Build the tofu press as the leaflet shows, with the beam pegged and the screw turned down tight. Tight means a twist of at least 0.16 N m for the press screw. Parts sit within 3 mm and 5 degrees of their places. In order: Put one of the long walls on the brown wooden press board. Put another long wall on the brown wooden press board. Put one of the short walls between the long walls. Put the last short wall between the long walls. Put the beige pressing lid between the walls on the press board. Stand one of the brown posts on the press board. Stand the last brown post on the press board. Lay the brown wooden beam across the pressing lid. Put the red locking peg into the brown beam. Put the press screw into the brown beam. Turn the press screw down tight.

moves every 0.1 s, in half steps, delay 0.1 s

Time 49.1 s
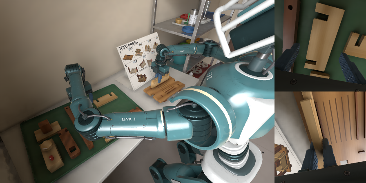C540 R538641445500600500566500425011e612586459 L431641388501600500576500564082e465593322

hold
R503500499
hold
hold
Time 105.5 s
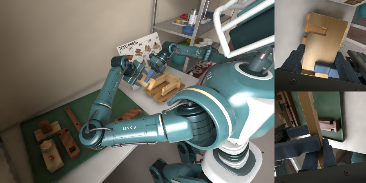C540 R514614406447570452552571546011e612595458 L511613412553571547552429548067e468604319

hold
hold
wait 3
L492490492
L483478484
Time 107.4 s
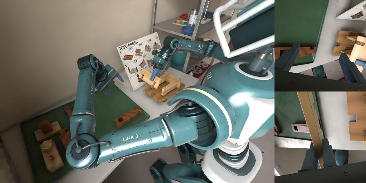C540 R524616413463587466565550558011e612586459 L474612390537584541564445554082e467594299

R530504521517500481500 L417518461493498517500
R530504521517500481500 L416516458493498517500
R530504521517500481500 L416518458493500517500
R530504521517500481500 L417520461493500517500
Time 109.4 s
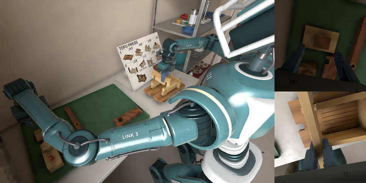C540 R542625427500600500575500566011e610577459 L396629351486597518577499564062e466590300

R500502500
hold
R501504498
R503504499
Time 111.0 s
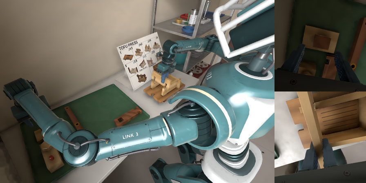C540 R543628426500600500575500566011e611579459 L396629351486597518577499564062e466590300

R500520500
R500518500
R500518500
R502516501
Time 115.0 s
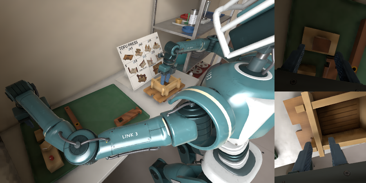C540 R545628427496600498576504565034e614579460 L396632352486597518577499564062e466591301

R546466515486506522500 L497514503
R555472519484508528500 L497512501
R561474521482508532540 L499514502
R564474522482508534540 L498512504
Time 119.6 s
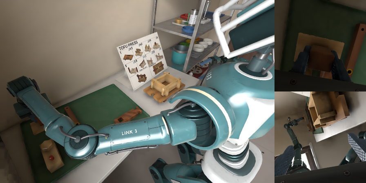C540 R604621448411531467528595513110e702604409 L396628357485597519577499564039e465590304

L560478534
L573486539
L581490545
L586492549
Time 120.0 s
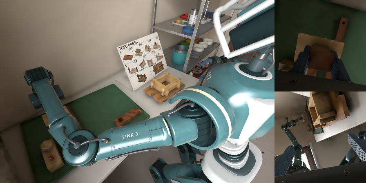C540 R604621448411531467528595513110e702604409 L409624364485597519577500564039e466589300

L590492548
L592494549
L592496549
L592496549
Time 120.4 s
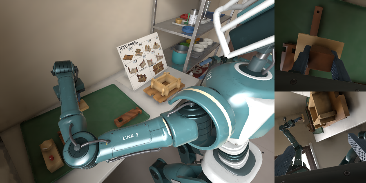C540 R604621448411531467528595513110e702604409 L428622375485597519577499564039e466590299

L592494549
L594492550501498498500
L595490548
L593492547
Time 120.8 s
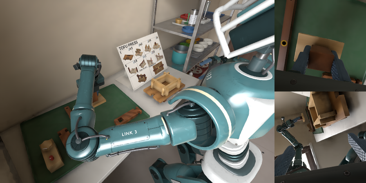C540 R604621448411531467528595513110e702604409 L448621386485597519576499565039e466593304

L593492547
L591492547e500504563
L592490549e499484565
L595490553e500472567
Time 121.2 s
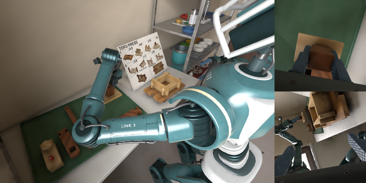C540 R604621448411531467528595513110e702604409 L468619396485597519576499565039e465595316

L595490553e503464571
L592494549e510468576
L592492549e512464574
L593492547498498499500e518466577
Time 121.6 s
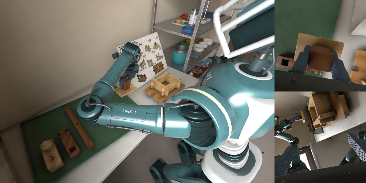C540 R604621448411531467528595513110e702604409 L488618408485597519576499565039e466588331

L593492547e525464580
L593494547e534470584
Re500502500 L593492547e539468577
L591490547e543466574
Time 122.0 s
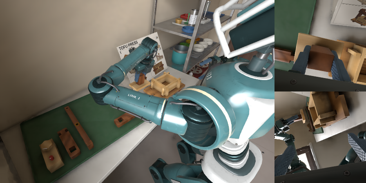C540 R604621448411531467528595513110e702604409 L508616419485597518575500566039e471581349

L591490547e550468573
L591492547e558482574
L589492546
L589488546
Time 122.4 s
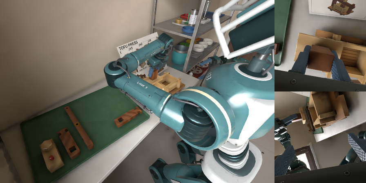C540 R604621449411531467528595513110e702604409 L527614429485597518575500566039e482575365

L584494544
L576500540503498499500
L560508534
L542514524
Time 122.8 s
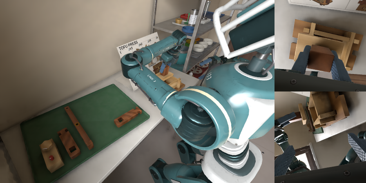C540 R604621448411531467528595513110e702604409 L544614438485597518575499567039e496573379

L526522515
L514526508
L507524505
L501520503
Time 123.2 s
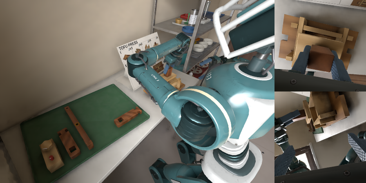C540 R604621448411531467528595513110e702604409 L549618441485597518575499567039e502574383

hold
hold
hold
L500502500
L500504500
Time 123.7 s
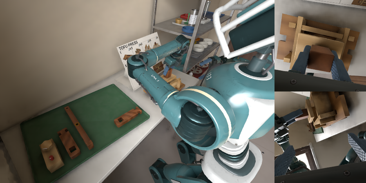C540 R604621448411531467528595513110e702604409 L549620442485597519575498567039e502576383

L500506500499500502500
L500508500
L500508500
L500508500
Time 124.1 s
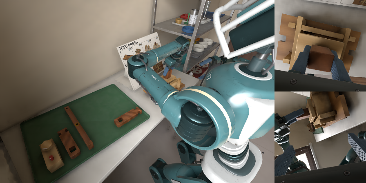C540 R604621448411531467528595513110e702604409 L549622442485597518575499567039e502576383

L499510502
L499510502
L499506502
L500504500
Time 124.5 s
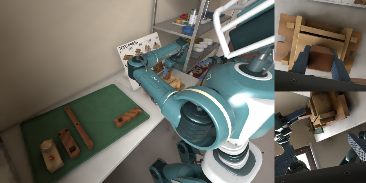C540 R604621448411531467528595513110e702604409 L549624442485597518575499567039e502577383

hold
hold
hold
L500506500
L500512500
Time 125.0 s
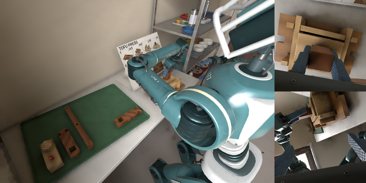C540 R604621448411531467528595513110e702604409 L549625442485597518575499567039e502578383

L500518500
L500522500
L501526498
L501526498
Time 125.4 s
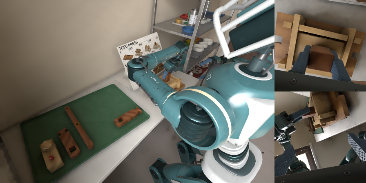C540 R604621448411531467528595513110e702604409 L549629442485597518575499567039e502580383

L501524498
L500522500
L498520499
L498516499
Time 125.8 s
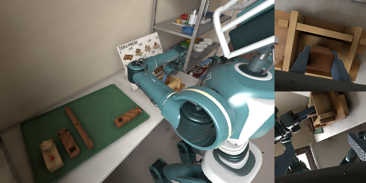C540 R604621448411531467528595513110e702604409 L549634442485597518575499567039e502582383

L500508500
L500502500
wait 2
L500500500
L502502501
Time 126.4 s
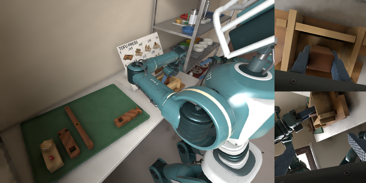C540 R604621448411531467528595513110e702604409 L549636442485597518575499567039e501584383

L502504501
L502506501
L502508501
L502508501
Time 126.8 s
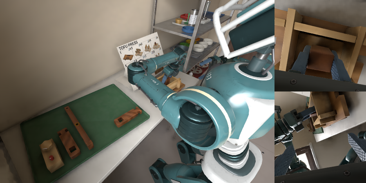C540 R604621448411531467528595513110e702604409 L549637442485597518575499567039e502584383

L502506501
hold
L502502501
hold
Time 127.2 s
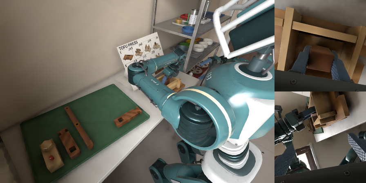C540 R604621448411531467528595514110e702604409 L550638442485597518575499567039e502585383

hold
L500502500
L500502500500500500517
hold
hold
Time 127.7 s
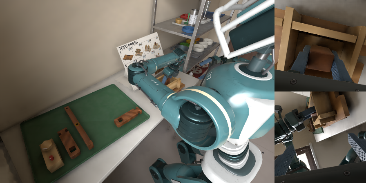C540 R604621448411531467528595513110e702604409 L550638442485597519575499567045e502585383

hold
hold
hold
L500486500
L502470501
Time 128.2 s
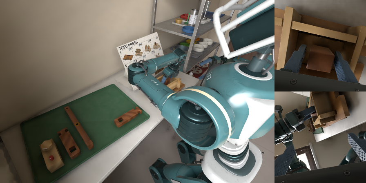C540 R604621448411531467528595513110e702604409 L550638442485597518575499567056e502585383

L502454501
L500444500
L493444495502504501500
L487452490503508499500
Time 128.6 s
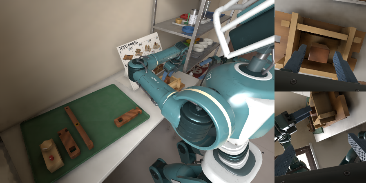C540 R604621448411531467528595513110e702604409 L550628442485597519575499566056e502580383

L479466483504512500500
L473480476509518499500
L464494466512524498500
L459504459513528499510
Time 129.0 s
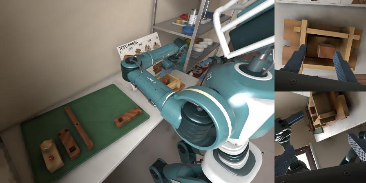C540 R604621448411531467528595513110e702604409 L545621438488596526582495557056e496577379

L454510455513532499500
L453514452514534497500
L452514454516532498500
L450512453516532498500
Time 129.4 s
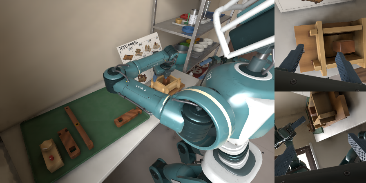C540 R604621448411531467528595513110e702604409 L535624428496592538593489536066e480580364

L450512453515534500500
L451514451515534500500
L453514452514534497500
L452514454514534497500
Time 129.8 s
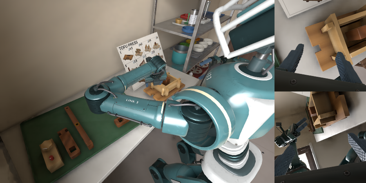C540 R604621448411531467528595513110e702604409 L525626417507587548598486510066e468585342

L450514453516534498500
L451514451516532498500
L453512452516532498500
L455512453515534500500
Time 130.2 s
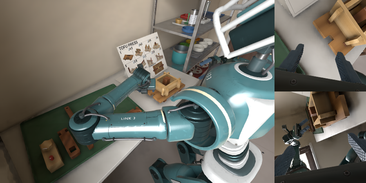C540 R604621448411531467528595513110e702604409 L515629407521581555598485484066e464588316

L452514450515536500500
L451514447516534498500
L449516446516534498500
L452516450515534500500
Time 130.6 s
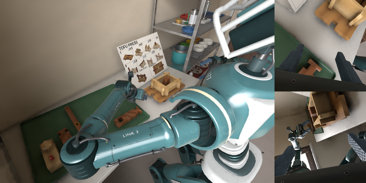C540 R604621448411531467528595513110e702604409 L505632396536574557590487459066e467587293

L453514452515534500500
L455512453516536498500
L455512451516536498500
L455512451516534498500
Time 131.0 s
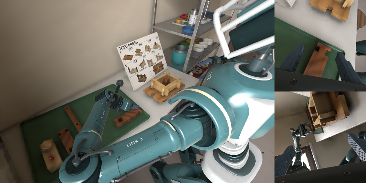C540 R604621448411531467528595513110e702604409 L495635385551567554577493437066e472585282

L463508459513528499500
L472506469511520500500
L485504483506512500500
hold
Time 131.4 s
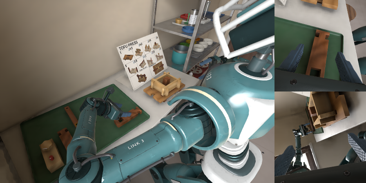C540 R604621448411531467528595513110e702604409 L487636377560562550564499424066e473584279

hold
hold
L504510502
L507522503
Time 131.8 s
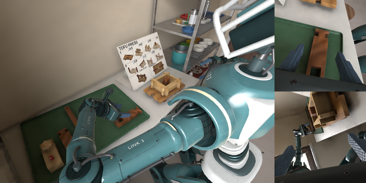C540 R604621448411531467528595513110e702604409 L487637377561562549564499423066e473584279

L509532504
L508538506
L507538503
L505536504
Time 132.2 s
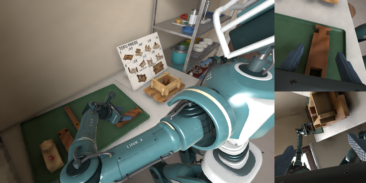C540 R604621448411531467528595513110e702604409 L489644378561562549563499423066e473586280

L504532502
L504528502e495502511
L502520501
L499512502
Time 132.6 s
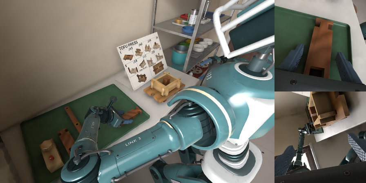C540 R604621448411531467528595513110e702604409 L490650378561562549563499423066e472588282

L500508500
hold
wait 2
L500500500500500500460
L500500500500500500460
